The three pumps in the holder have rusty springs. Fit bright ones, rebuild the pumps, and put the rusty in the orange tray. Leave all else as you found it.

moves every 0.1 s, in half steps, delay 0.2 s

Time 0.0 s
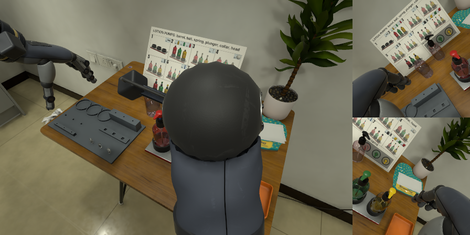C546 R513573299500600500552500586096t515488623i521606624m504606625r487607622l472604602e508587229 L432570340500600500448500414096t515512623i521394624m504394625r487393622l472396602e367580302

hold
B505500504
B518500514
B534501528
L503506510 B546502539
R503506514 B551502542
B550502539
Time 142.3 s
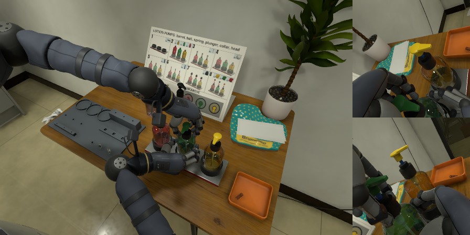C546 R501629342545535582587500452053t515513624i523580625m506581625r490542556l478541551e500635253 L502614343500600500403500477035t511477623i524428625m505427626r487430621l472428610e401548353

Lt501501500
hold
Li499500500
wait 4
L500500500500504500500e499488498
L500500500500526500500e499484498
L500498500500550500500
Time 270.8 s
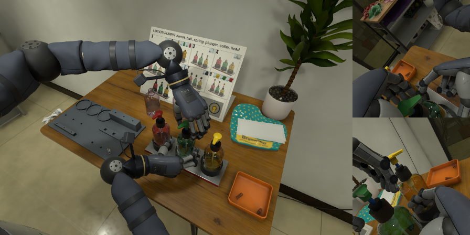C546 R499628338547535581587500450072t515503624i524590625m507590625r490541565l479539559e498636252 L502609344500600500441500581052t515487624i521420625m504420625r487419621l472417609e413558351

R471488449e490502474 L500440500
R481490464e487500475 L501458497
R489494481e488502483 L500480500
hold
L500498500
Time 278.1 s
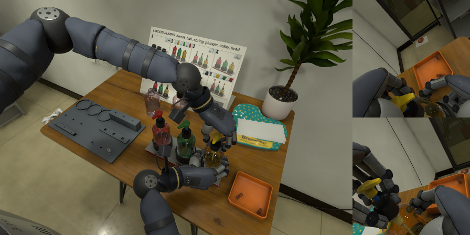C546 R522628331546534582587500451054t515512625i524580626m506581625r490542556l478542551e504637233 L523615332500600500406500533022t513472624i521435625m504435625r488441622l472439610e427540357

L500500500500448500500t511471489m500513495e513486490
L500500500500448500500m500513495r500501500e503518505
R498500501500500500500 L498500501500508500500e500498500
hold
hold
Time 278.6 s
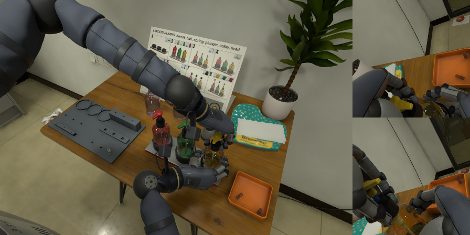C546 R522628331545534582588500452054t515512625i524580626m506581625r490542556l478542551e504637233 L522615332500600500401500486021t511471624i522436626m503435626r487443622l472441610e430530352

Lt505470488m501509496
hold
Lt503477492i499514495m501507497
Lt501492498i500505499m500503499
Lt500501500i500499500m500499500r500499500l500499500
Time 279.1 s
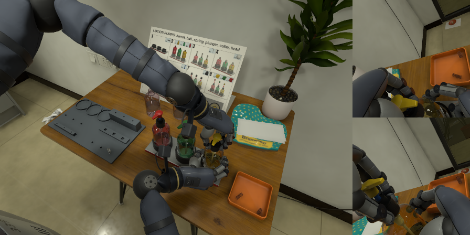C546 R522628331545534582588500452054t516512625i524580625m506581625r490542556l478542551e504637233 L522615332500600500400500499021t516471624i522435626m504437625r487442622l472441610e430528352

Lt500502500i500498500m500498500r500497500l500497500
Lt500503500i500497500m500497500r500496500l500496500
Lt500503500i500496500m500496500r500495500l500495500
Lt500510500i500490500m500489500r500488500l500486500
Lt500512500i499488500m500487500r500483500l500484500
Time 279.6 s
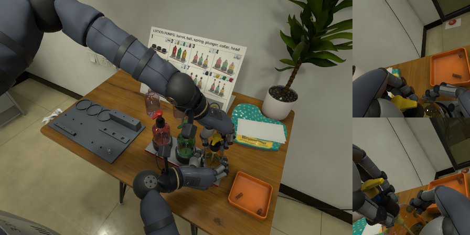C546 R522628331545534582588500452054t515512625i524580625m506581625r490542556l478542551e504637233 L522615332500600500400500499027t516475624i522432626m503433625r487439622l472437610e430528352

Lr500484500l500486500
Ll501491499
Lt500501500
hold
Lm501500500
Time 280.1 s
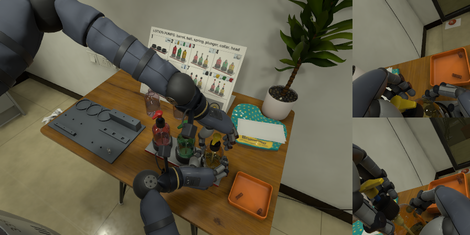C546 R522628331545534582588500452054t515512625i524580625m506581625r490542556l478542551e504636233 L522615332500600500400500499052t516487624i521420626m503420625r487420622l472418609e430528352

hold
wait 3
L501500502500504500500
L501500502500522500500e487524513
L500500500500542500500e474566530
L500498500500554500500e467602537
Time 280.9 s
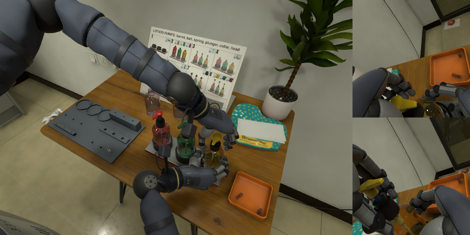C546 R522628331545534582588500452054t515512625i524580625m506581625r490542556l478542551e504636233 L522615332500600500400500502052t515487624i521420626m504420625r487419622l473417609e430528352

L499500503500562500500
L499500503500556500500
L500500500499532498500
Lt500495500i500506500m500505500r500505500l500506500
hold
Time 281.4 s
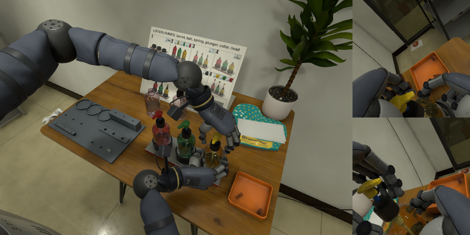C546 R522628331545534582588500452054t515512625i524580625m506581625r490542556l478542551e504637233 L522614332500600500412500547052t515487624i521420626m504420625r487419622l473417609e426549358

Lt499495500i500506499m500505500r500505500l500506500
Lt499496500i500507499m500505500r500505500l500506500
Lt500496500i500506500m500505500r500505500l500505500
Lt500496500m500505500r500505500l500505500
Lt500496500i500505500m500505500r500505500l500505500
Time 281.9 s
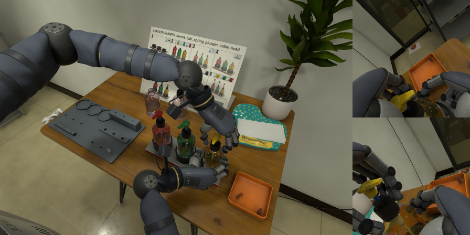C546 R522628331545534582588500452053t515512625i524580625m506581625r490542556l478542551e504637233 L522615332500600499413500549038t515481624i521429625m504427625r487426622l473426609e426551358

Lt500496500i500506500m500505500r500505500l500505500
Lt500495500i500506500m500505500r500505500l500505500
Lt500495500i500501500m500505500r500505500l500505500
Lt500499500m500505500r500505500l500505500
Lt500491498i500507498m500502499r500507500l500506500
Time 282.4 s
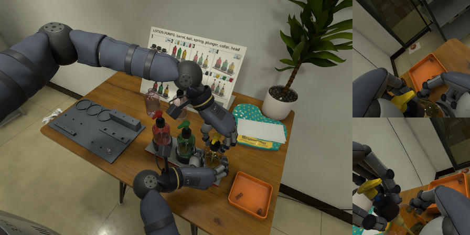C546 R522628331545534582588500452054t515512625i524580625m506581625r490542556l478542551e504637233 L522615332500600499413500549026t515475625i521435626m504435625r487434622l473434609e426551358

Rt503544486m500479495r500501499 Lt503469489i499519494m500507496
Lt505456479i499526490m500512494
L500498500500488500500
L502498499501462502500t505458479i499528489m501514495r500501500l500501500
L501498497501444502500t506454475i497531486m501515494
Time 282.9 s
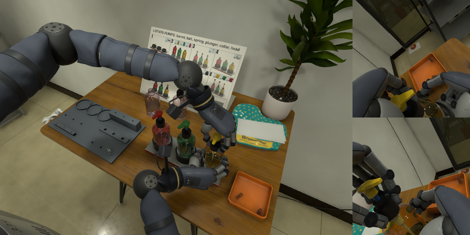C546 R522628331545534582588500452053t515512625i524580625m507581625r490543556l478542550e504637233 L522615332500600499412500548021t516471624i522435626m504436625r487442622l473440609e426551358

L499498498500440500500t507454474i499532486m501516493e512418481
L499500498500440500500t508449468i502535483m501518491e511440484
L499500498500438500500t509448466i497535482m501519491e514476489
L500500500500440500500t507460480i497526489m501514494
L501500502500462500500t502488497i500508498m501504499
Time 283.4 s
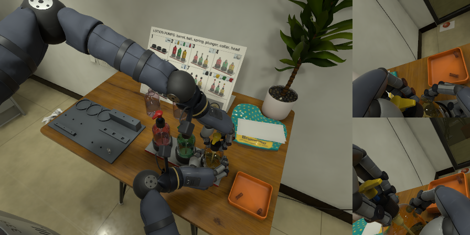C546 R522628331545534583588501452053t515512624i524580626m507581625r490543556l478542550e504637233 L522615332500600500400500500020t513470624i522436626m503435625r487443622l473441609e427536356

Lt501501500i501499500m501499500r500499500l500499500
Lt501502500i502498500m500498500r500497500l500497500
Lt500502500i501497500m500497500r500496500l500496500
Lt500504500i501496500m500496500r500494500l500494500
Lt501512500i500489500m500488500r500485500l499487501
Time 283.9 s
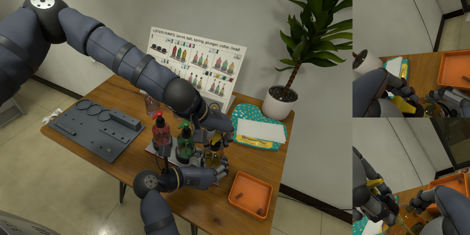C546 R522628331545534582588500452053t515512624i524580626m507581625r490543556l478542550e504637233 L522615332500600500403500478026t514474624i522433626m504433626r487441622l473439609e429535355

Lt501514500i499487500m500487500r500481500l499484501
Lt501510500i498491499m500491499r500486500l500484500
Lt501503500r500492500
Rt505544486i497476495 Ll501496499
Lr500499500
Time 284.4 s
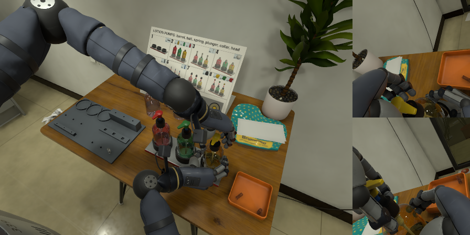C546 R522628331545534582588500452053t515512624i524580625m507581625r490543556l478542550e504637233 L522615332500600500403500478053t515487624i521420626m504420625r487421622l472419610e429535355

hold
hold
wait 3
L500500500500504500500
L500500500500524500500e498484497
L500500500500544500500
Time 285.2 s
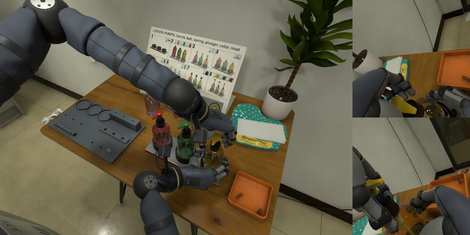C546 R522628331545534582588500452053t515512624i524580625m507581625r490543556l478542550e504637233 L522615332500600500402500478052t515487624i521420625m504420625r487419622l473417609e429535355

L501498502500554500500
L501500502500556500500e481548519
L501500502499558498500e478588525
L498502501500560500500e480610522
L498500501500554500500e495598510
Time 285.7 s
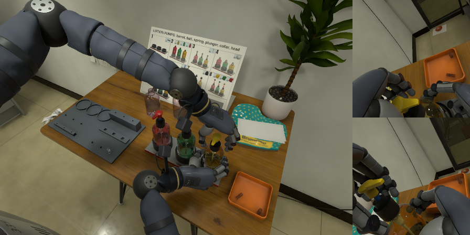C546 R522628331545534582588500452053t515512624i524580625m507581625r490543556l478542550e504637233 L523614332500600500402500520052t515487624i521420625m504420625r487419622l473417609e427538356

L500500500500532500500
L500500500502512499500
L499500498
hold
hold
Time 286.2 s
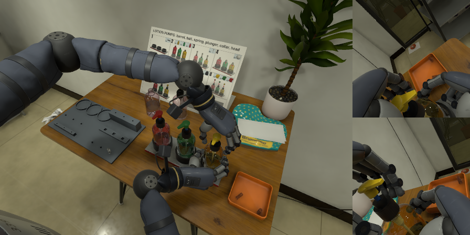C546 R522628331545534582588500452053t516512624i524580625m507581625r490543556l478542550e504637233 L522615332500600500413500549052t515487624i521420625m504420625r487419622l473417609e425556359

Lt500494500i500506500m500505500r500506500l500506500
Lt500488500i500512500m500512500r500512500l500512500
Lt500488500i500512500r500512500l500512500
Lt500489500i500512500m500512500r500513500l500512500
Lt500490500m500510500r500506500l500505500
Lt500501500i500502500m500505500r500506500l500505500
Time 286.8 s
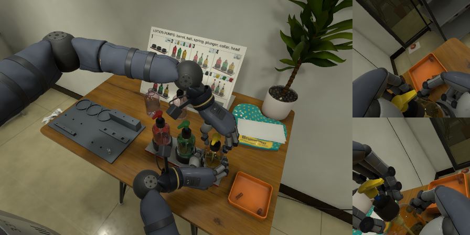C546 R522628331545534582588500452053t515512624i524580625m507581625r490543556l478542550e504637233 L522615332500600500413500549032t515477624i521430625m504429625r487430622l472428609e425556359

L500500500500492500500t500498499i500503499m501500500r500505500l500505500
L500500500500468500500t501485496i500509498m501502499e496464500
L500500500500446500500t503473491i499514495m501506497
L500500500500436500500t504468488i499517494m500509496
L499500498500434500500i499518494e499480498
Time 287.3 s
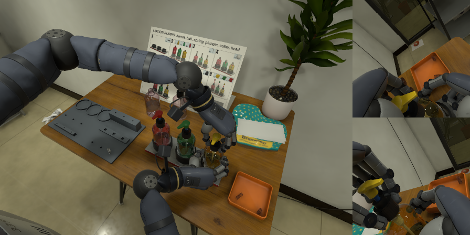C546 R522628331545534582588500452053t515512624i524580625m507581625r490543556l478542550e504637233 L522615332500600500408500540024t514474624i521435626m504435625r487440622l472438609e425553359

L499500498500432500500i499519494m500509497r500501500l500501500e499528503
L500500500500426500500e507560503
L501500502500414500500
L503500501500406500500
L502500499501402502500
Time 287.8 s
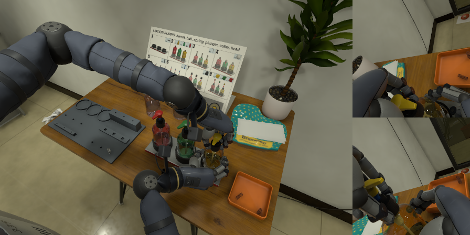C546 R522628331545534582588500452053t516512624i523580625m507581625r490543556l478542550e504637233 L522615332500600500402500480021t514471624i522434626m503435625r487441622l472439609e425552359

L502500499501400502500
L500500500501400502500e582504461
L500500500499400503500e580498455
L499500498499402503500t505472489i498520493m501510496
L499500498501416502500t503482495i499512497m501506498
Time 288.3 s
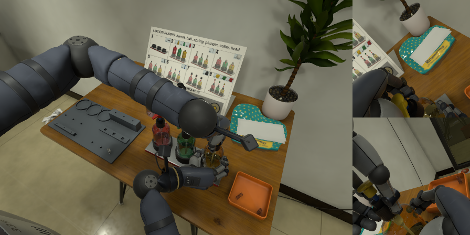C546 R522628331545534582588500452053t516512624i523580625m507581625r490543556l478542550e504637233 L523614332501600500454500411021t514471624i522434626m503435625r487442622l472439609e442556352

L499500498501450502500t500497500i500502500m500501500
Lt499501500i500499500m500499500r500499500l500499500
L497500499498504501500t500502500i500497500m500497500r500497500l500497500
L499500498498528501500t500502499i500496499m500496499r500495500l500495500
L500500500500566500500t500505500i500494500m500494500r500491500l500491500
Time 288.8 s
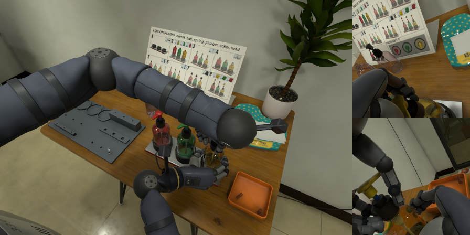C546 R522628331545534582588500452053t516512624i523580625m507581625r490543556l478542550e504636233 L523614332500600500511500401024t514473625i522433626m503435626r487441622l472439609e454558343

L499500503500596500500t500513500i499488500m500487500r500486500l500484500
L497500502500610500500i499490500r500483500l500484500
L497500499499612498500l500488500e412488548
L499500498499612498500
L500498500499608498500
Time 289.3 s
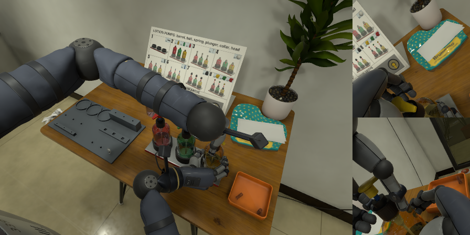C546 R522628331545534582588500452053t516512624i523580625m507581625r490543556l478542550e504636233 L522614332499600500450500414048t514484624i521421626m503422625r487425622l472422609e441556352

Re500502500 L500500500499596498500e444486520
L500500500499586498500
L500498500499580498500
L501498502499576498500
L501498502497572499500
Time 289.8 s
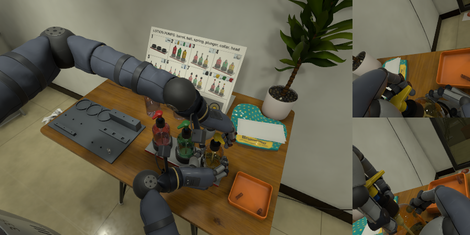C546 R522628331545534582588500452053t516512624i523580625m507581625r490543556l478542550e504636233 L522615332499600501401499488053t515487624i521419626m503420625r487419622l472417609e425553359

L501498502497572499500e514530496
L502500499499576498500
L502500499499580498500
L500500500500590500500e561528476
L500500500502602499500
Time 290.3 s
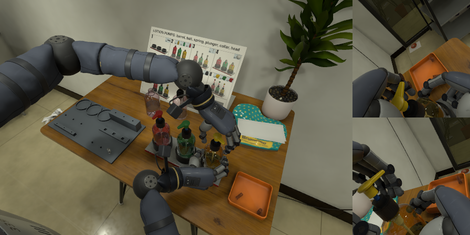C546 R522628331545534582588500452053t516512624i523580625m507581625r490543556l478542550e504636233 L522614332500600500416500554053t515487624i521419626m503420625r487419622l472417609e426560359

L502500499502610499500
L502500499500610500500t500497500i500502500m501502500r500502500l500501500
L500498500500584500500t500489500i500510500m501510500r500510500l500509500
L499498498501548502500t500487500i500512500m500512500r500512500l500511500e551486464
L498500501t500489500i500513500m500512500r500513499l500511500
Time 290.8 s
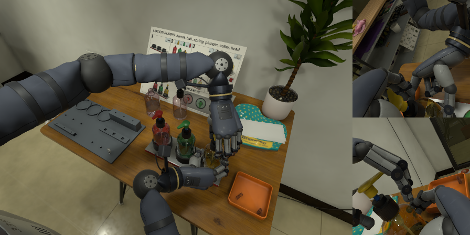C546 R522628331545534582588500452053t516512624i523580625m507581625r490543556l478542550e504637233 L523614332501600499492501600052t515486624i521420626m504420625r487420622l472417609e447565348

Lt500490500i500512500m500512500r500511499l500511500
Lt500503500i500507500m500505500r500506500l501505500
Lt501500500i500504499m500502500r500505500l501506500
Lt502486496i499508497m500501498r500504500l500506500
Lt503472491i499512495m500505497
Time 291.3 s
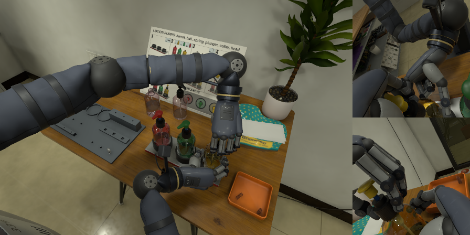C546 R522628331545534582588500452053t516512624i523580625m507581625r490543556l478542550e504637233 L522614332500600499513501599024t514475625i521435626m504436626r487437621l472433610e453563343

L498500501500498500500t503468488i499516494m500507497
L500500500500470500500i499518494
L500500500502430499500t503472490i499519494m501509497r500501500l500501500
L498500501502404499500e404502562
L497500502500398500500
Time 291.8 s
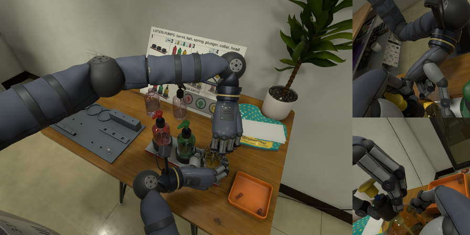C546 R522628331545534582588500452053t516512624i523581625m507581625r490543556l478542550e504637233 L523614332499600500505500600021t515471624i521435626m504436625r487441621l472439610e451564345

L498500501499400498500
L502500499499400498500e424462533
L500500500499408498500
L499500498499422498500e467438511
L499500498500430500500
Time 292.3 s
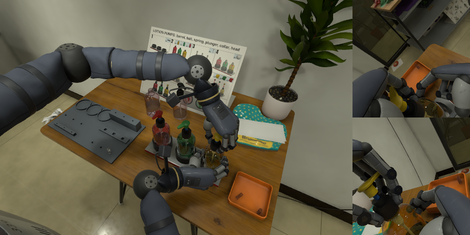C546 R522628331545534582588500452053t516513624i523581626m507581625r490543556l478542550e504637233 L523614332499600500425499566021t514472624i521435626m504436625r487442621l472440610e428560358

L500500500500432500500
L499500498500434500500e503484498
L499500498498434501500e501526502
L500502500498426501500e512560500
Re500506504 L501500502501410502500e532554492
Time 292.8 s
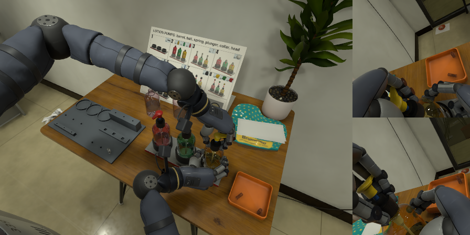C546 R522628331545534582588500452053t516512624i523581625m507581625r490543556l478542550e504636233 L522614332500600500400500506021t514472624i521435626m504436625r487442621l472440610e424548359

L501500502501400502500
L502500499501396502500
L501500497501396502500e583502463
L500500500499396503500e586492456
L498500501499396503500
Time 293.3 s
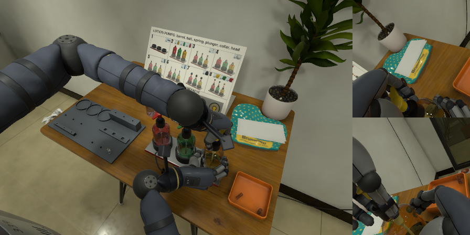C546 R522628331545534582588500452053t516512624i523581626m507581625r490543556l478542550e504637233 L523614332501600500427500432021t514472624i521435626m504436625r487442621l472440610e434557356

L499502498499396503500e576516448
L499500498499396503500
L499500498499396503500e566514443
Re500506500 L498502497499418503500t502485496i499510497m500505498e551494454
L498500497499456503500t501500500i500501500m500501500
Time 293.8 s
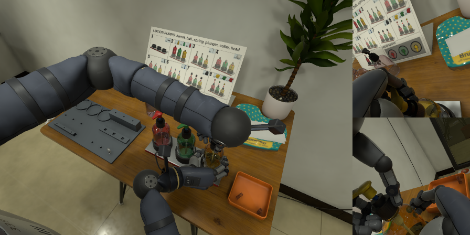C546 R522628331545534582588500452053t516512624i523581626m507581625r490543556l478542550e504636233 L523614333501600500513500401021t514472624i521435626m504436625r487442621l472440610e454560343

L497500499499488503500t500501500i500499500m500498500r500498500l500498500
L497502499498506501500t500502500i500497500m500497500r500497500l500497500
L500502500498534501500t500503500i500496500m500496500r500495500l500495500
L500500500498570501500t500507500i500492500m500492500r500488500l500488500e462476538
L500498500500596500500t501513500i500487499m500487500r500485500l500482500
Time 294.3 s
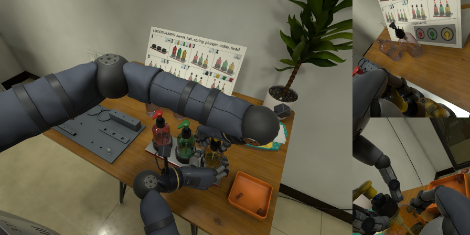C546 R522628331545534582588500452053t516512624i523580625m507581625r490543556l478542550e504637233 L522614332500600501547500412026t514474624i522433626m504434625r487440621l472438610e460559337

L497498499499604498500t501510500m500489500r500486500l501485500
L497500499499604498500r500490500l501490499e424474552
Re500502500 L500500500500604500500i500499500
L500498500500604500500
L500498500497606499500
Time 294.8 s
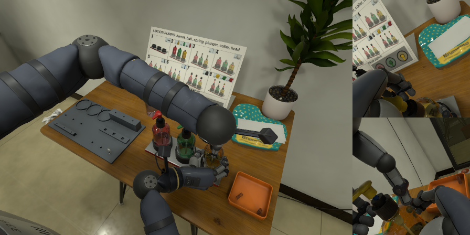C546 R522628331545534582588500452053t516512624i523581625m507581625r490543556l478542550e504637233 L522614332500600500468500405052t515486624i522419625m504420625r487422621l473419610e446552349

L498502501497602499500
L499500503499594498500e444500520
L501500502499586498500e462486512
L501498502499578498500
L501496502499572498500
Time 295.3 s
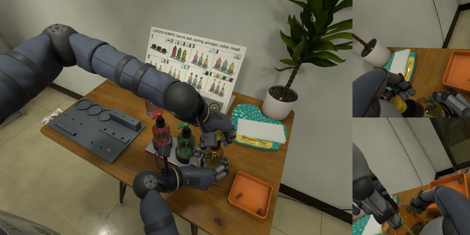C546 R522628331545534582588500452053t516512624i523581625m507581625r490543556l478542550e504637233 L522614332499600500405499470052t515487624i522420625m504420625r487420621l473417609e427551358

L501498502497570499500
Re500502500 L501500502497572499500e507534500
L501502502499574498500
L501500502500580500500
L500500500500590500500e553542479
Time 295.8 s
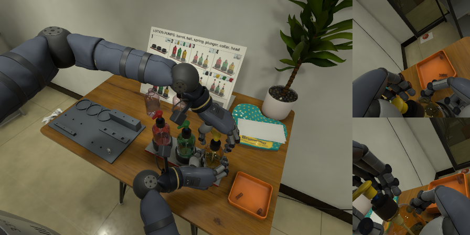C546 R522628331545534582588500452053t516512624i523581625m507581625r490543556l478542550e504637233 L522614332499600500407499537052t515487624i522420625m504420625r487420621l473417609e424554359

L502500499500598500500
L502500499500602500500
L502502499500604500500e602502444
L500500500502606499500
L500498500502596499500t500493500i499506500m500506500r500506500l500507500
